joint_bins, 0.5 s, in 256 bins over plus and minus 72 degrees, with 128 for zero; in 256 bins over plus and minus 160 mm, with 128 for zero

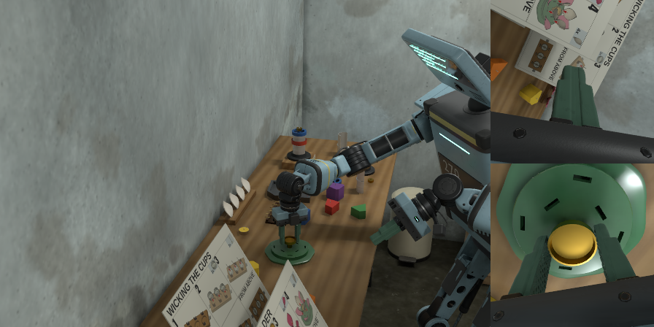R joints 76 15 -51 58 -131 94 113, 605 -173 55, 0 2 -100, -99 -13 -1, 44. L joints 92 75 -63 127 -128 64 -37, 531 333 341, 82 -7 -57, 57 -4 82, 0. Torso joints 472. Base. Camera 1086 1482 1096, -18 -90 -40, -98 21 -2

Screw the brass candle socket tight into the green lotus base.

128 128 128 128 128 128 129 139 128 128 128 128 128 128 128 0 128 128 128 128
